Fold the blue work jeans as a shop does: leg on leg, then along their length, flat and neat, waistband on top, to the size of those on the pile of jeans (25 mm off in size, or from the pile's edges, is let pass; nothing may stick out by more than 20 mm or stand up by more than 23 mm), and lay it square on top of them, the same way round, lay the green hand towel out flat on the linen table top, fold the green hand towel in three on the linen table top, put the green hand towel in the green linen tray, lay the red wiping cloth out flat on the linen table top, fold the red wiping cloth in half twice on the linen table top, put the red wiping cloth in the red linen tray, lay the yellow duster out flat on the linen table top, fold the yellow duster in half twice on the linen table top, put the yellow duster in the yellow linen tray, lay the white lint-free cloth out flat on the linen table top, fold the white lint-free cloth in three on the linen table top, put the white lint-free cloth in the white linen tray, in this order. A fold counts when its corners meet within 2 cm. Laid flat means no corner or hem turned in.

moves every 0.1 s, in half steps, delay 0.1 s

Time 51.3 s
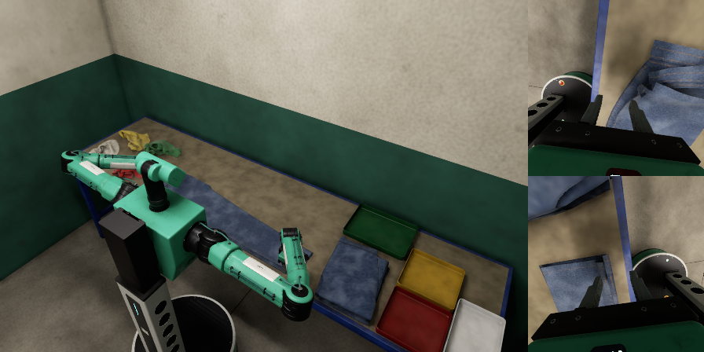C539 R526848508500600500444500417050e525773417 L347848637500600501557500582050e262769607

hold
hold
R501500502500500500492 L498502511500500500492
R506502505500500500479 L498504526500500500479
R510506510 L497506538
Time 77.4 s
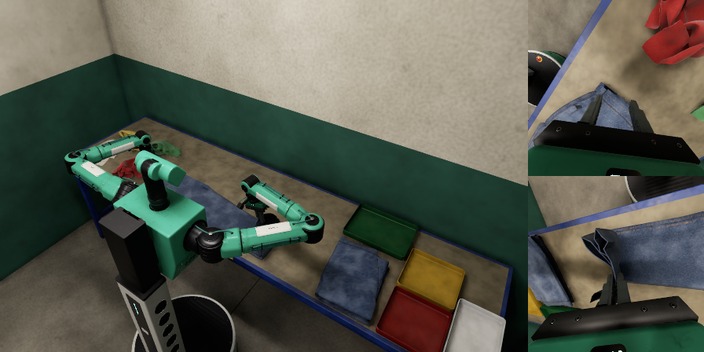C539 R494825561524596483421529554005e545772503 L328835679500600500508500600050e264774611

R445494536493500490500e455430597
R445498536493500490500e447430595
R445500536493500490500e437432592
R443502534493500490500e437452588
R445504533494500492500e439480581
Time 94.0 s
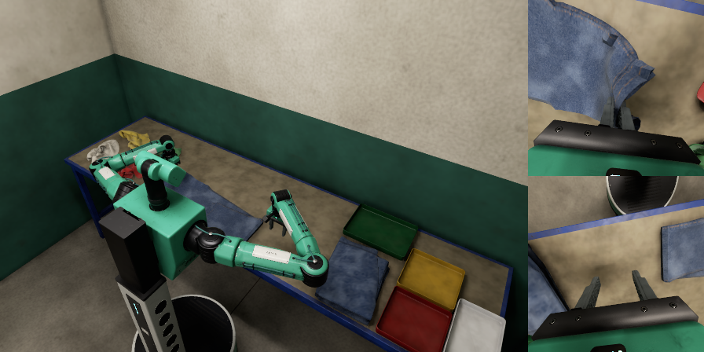C539 R514823541495600503418494557060e543775450 L363841674501600499417501556008e283798627

R559500455503500505500 L547456465506500508500e543508531
R557500456503500505500 L548460464507502510500e544494532
R558498457502500503500 L548460464506502508500e546482534
R558498457502500503500 L548462464506500508500e546474534
R558502457503500505500 L548466464506500508500e550472533
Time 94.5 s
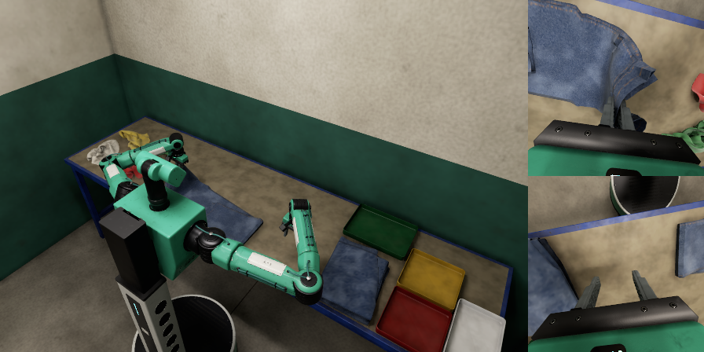C539 R532823529490599506418488556060e536776433 L377829664492600505418490557008e293797635

R558502457503500505500 L550466463506500508500e553468534
R558502457502500503500 L551472462506500508500e554464533
R559504459503502505500 L551476462506500508500e560464531
R558508460507502507500 L553480461505500507500e564460529
R551514462508500509500 L555484460505500507500e565456528
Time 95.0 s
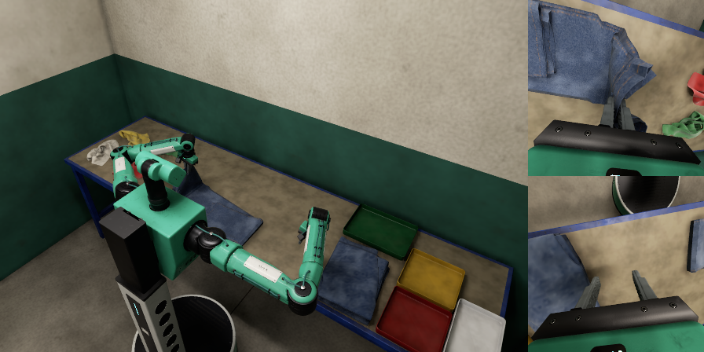C539 R547824519485598509419483556060e530776424 L389822655484598510419481556008e307788643

R540514470506500508500 L556486458506500508500e571454526
R528512478505500507500 L558488460505500507500e574454522
R514506488e499500498 L558490460505500507500e576448518
L554492458505500507500e577444512
L554490458505500507500e579440509
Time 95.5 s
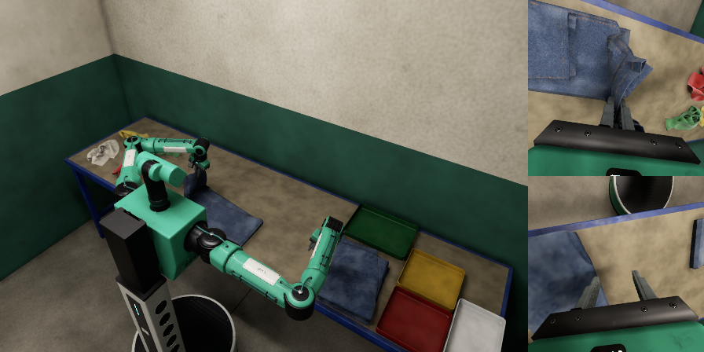C539 R557828512478597514421474555060e527777420 L407819643476596515421472554008e326776650

R497496499500500500500 L554494458505500507500e583440503
L556496458506500508500e587438498
L556502461505500507500e588438490
L554502462505500507500e586438484
L551502462505502507500e589438477
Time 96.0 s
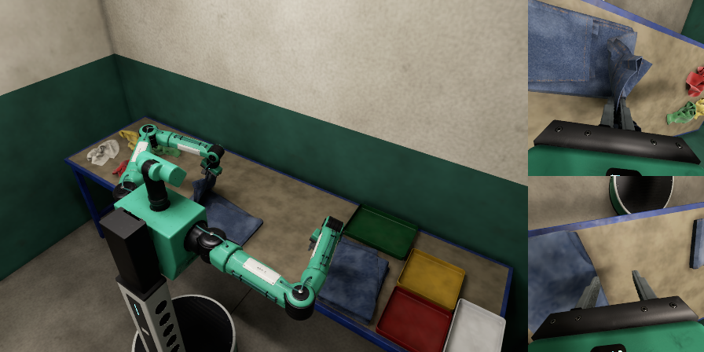C539 R557828512478597514421474555060e527776420 L422819633469593520423464553008e348759650

L553504461505502507500e589450474
L553506461506500505500e591474476
L553508461506500505500e586496477
L553510461505500507500e588488468
L553512461505500507500e589480460
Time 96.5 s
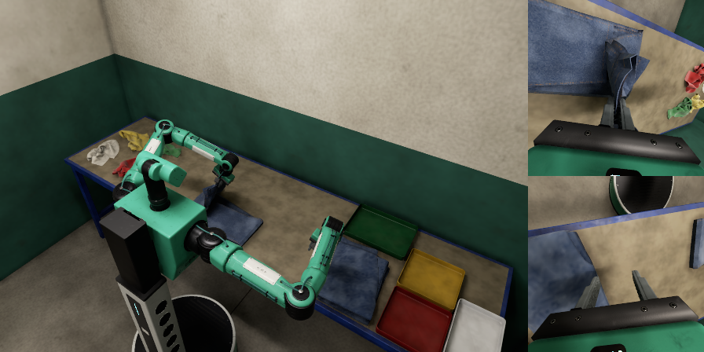C539 R557828512478597514421474555060e527776420 L438821622463590524426456551008e372749644

L555512460506500508500e587490461
L553520461505500507500e584510464
L551524462505500507500
L550526463506502505500
L550526463505502504500
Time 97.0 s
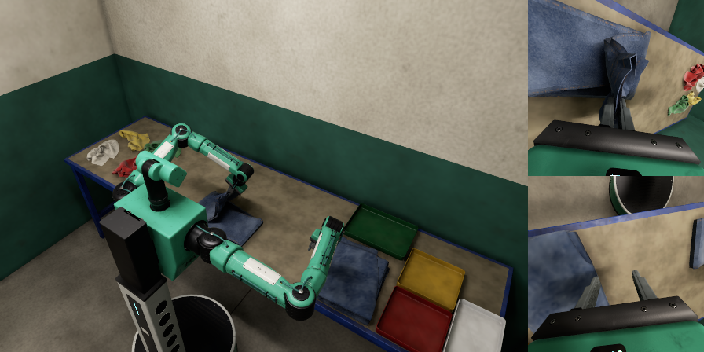C539 R557828512478597514421474555060e527776420 L451826613457586528429449549008e394748634

L548528464503500505500
L547530465503500505500
L547534465505500504500
L547536465505500504500e562532449
L544538465503500505500
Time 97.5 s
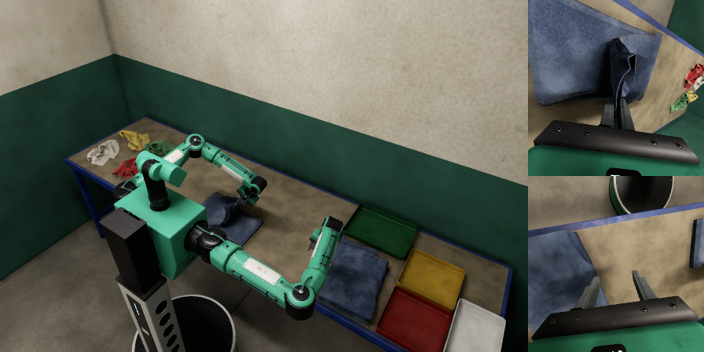C539 R557828512479597514421474555060e527776420 L466836603453582532432443547008e411757624

L543540468502502503500
L540546470504502502500
L537546472504500502500
L527538476
L519528482501500502500
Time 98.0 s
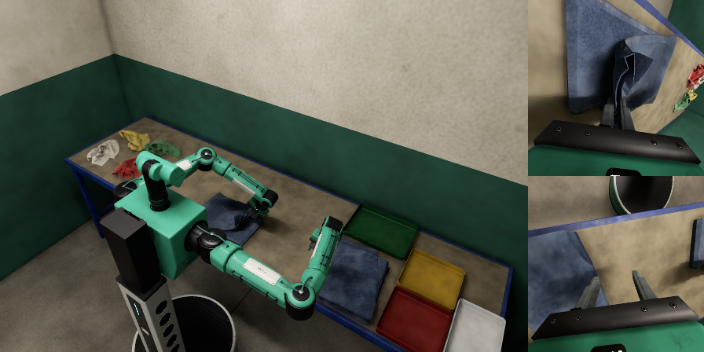C539 R557828512478597514421474555060e527776420 L478848595449579534435439545008e425767611

L509512492
hold
L497498499
hold
hold
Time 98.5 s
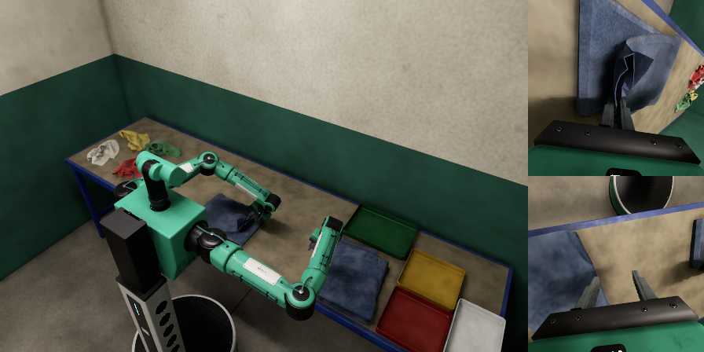C539 R557828512478597514421474555060e527776420 L480851593449579534435439545008e428771607

hold
hold
R496496501
hold
hold
hold
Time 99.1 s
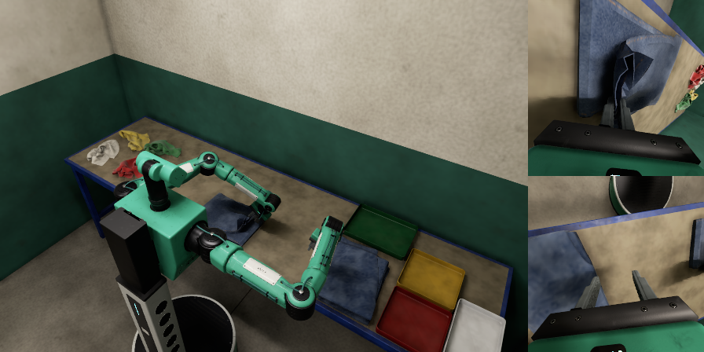C539 R556827512478597514421474555060e527776420 L480851593449579534435439545008e428771607

hold
L501504497503500501500
L502512496505502504500
L504514495506502505500
L504514495505500504500
L502514496503500505500
L501514494503500505500
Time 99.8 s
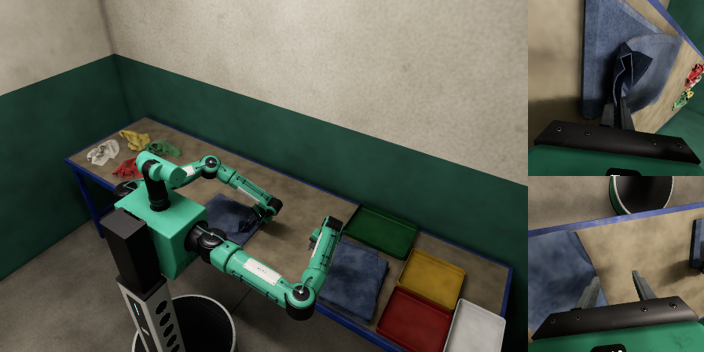C539 R557828512478597514421474555060e528776420 L481854592447576537437435543008e430775603

L501508497
hold
hold
hold
L497498499499502498515
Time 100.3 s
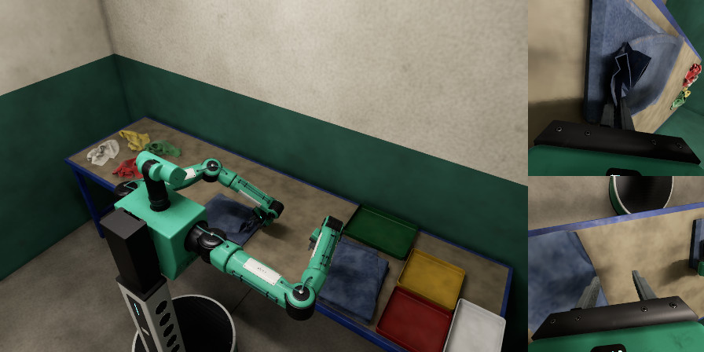C539 R556827512478597514421474555060e528776420 L482857592445574538439433542008e432777601

R497498499 L499498498495502493500
L499498498491500487503
L499498498487498482500
L501498497484500477513
L502498499482500474500
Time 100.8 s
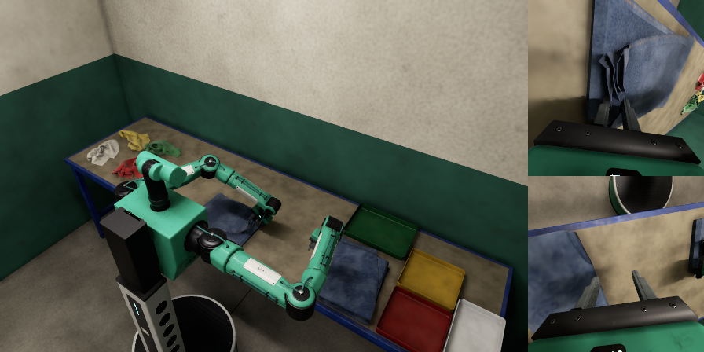C539 R556828512478597514421474555060e528776420 L482857591453582532432443547022e429775606

L503496498482500474524
L504498495482500474500
L504500495483500475514
L504500495483500475500
L505498494482500474512e463500538
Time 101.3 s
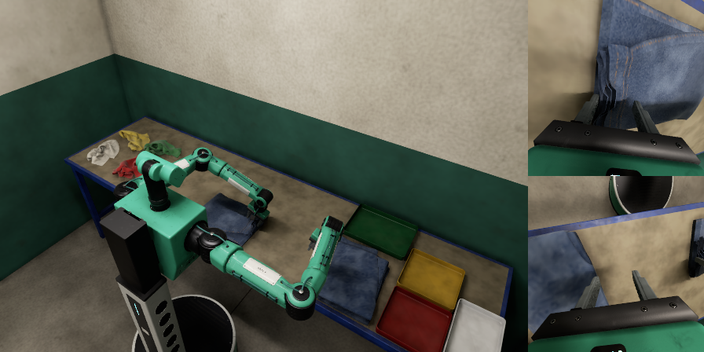C539 R556828512478597514421474555060e527776420 L484857591475595518422469554063e419774619

L505500494482500474500
L507498493484500477500
L514500488491500487500
L522500482
L527500476
